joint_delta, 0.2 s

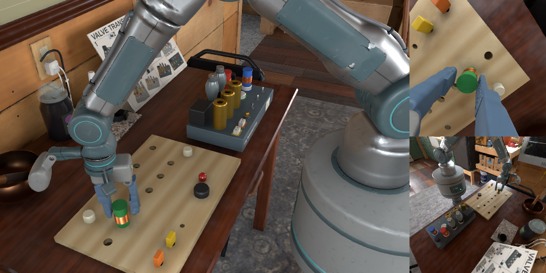R joints -39 48 96 0 35 87, 483 366 65, 0 0 -100, 73 68 0, 43. Torso joints 184. Camera -32 693 696, 48 -64 -59, -80 -60 0

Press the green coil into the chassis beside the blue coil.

R500499504500496500500
